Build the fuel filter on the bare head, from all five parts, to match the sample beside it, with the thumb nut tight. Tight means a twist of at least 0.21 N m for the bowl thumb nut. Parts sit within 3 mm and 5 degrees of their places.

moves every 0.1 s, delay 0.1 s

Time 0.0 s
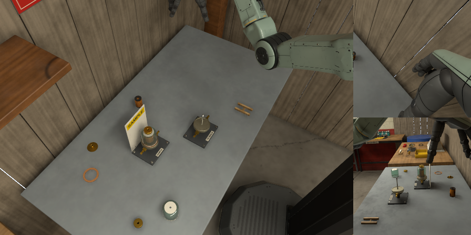C555 R512664485500600501404499528115t519487648i527625649m505626650r484626645e576648413

hold
Rm500498500
Ri497500500m500477498r500488501
Ri495500500m501448482r500451492
Ri493500499m502436455r502430465
Rm502455450r503442438
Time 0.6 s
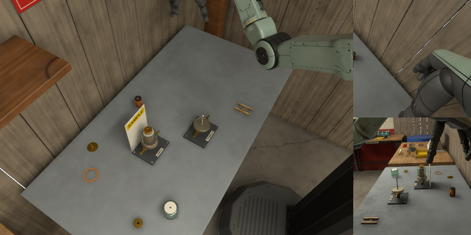C555 R512664485500600501404499528098t519487648i523624649m506584639r483590642e576648413

Rm502482466r503474446
hold
Rm500499492r500500492
Ri500501500
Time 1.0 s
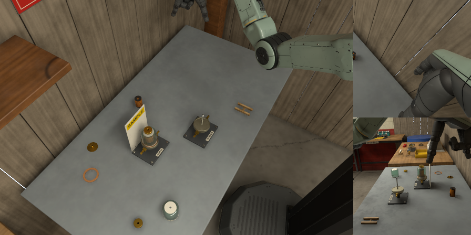C555 R512664485500600501404499528081t520487647i520621650m508553595r486548581e576648413

R499501495t500503501i500497500
R497502487t500507501i500493500
R495504478500501500500t500510501i500495500
R493505471500502500500t500511500i500495500
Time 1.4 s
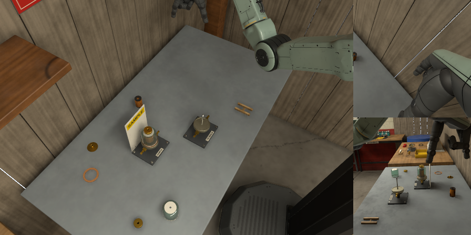C555 R511664481499600501404499529072t520492649i520615650m507552590r486548580e576651410

R491506463500502500500t500504500i500496500
R490508457500502500500t500504500
R489509455t500507501i500493501m500500498r500500498
R489509455499502499500t500501500i499500500m500500499r500500499
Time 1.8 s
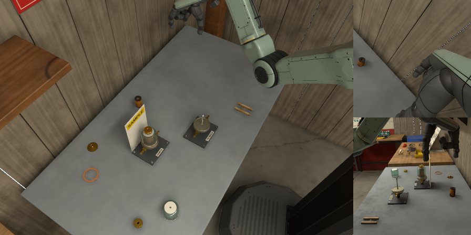C555 R507668464499600502405499532062t520500649i520610650m507552590r486548580e575661398

R490510456499502499500t500499500
R490509456499502500500t500498499i500503499m500500501r500500501
R490508456499502500500
R489508456499502500500
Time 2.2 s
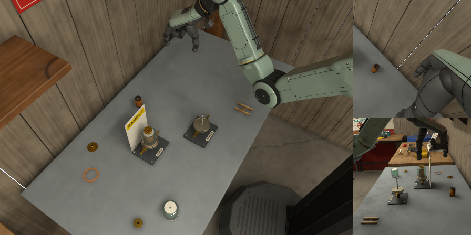C555 R502671444499600501406499535061t520502649i519610650m507552589r487548580e575669385

R489509455500502500500
R489509455500502500500
R489508455499502500500
R489508455499502500500
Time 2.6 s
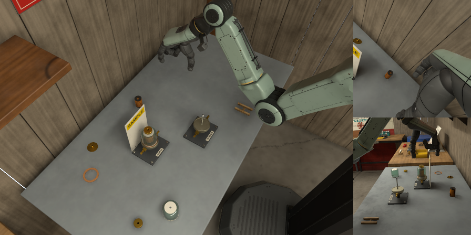C555 R497675424499600501408499538061t520502648i520611650m507552590r486548580e576674372

R490508458
R491508463500501500500
R493506470
R495504477499501500500
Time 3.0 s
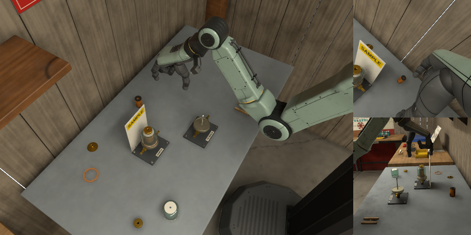C555 R492679407499600502409499541061t520502648i520611650m507552590r486548580e578678363

R498503486
R499501495
hold
hold
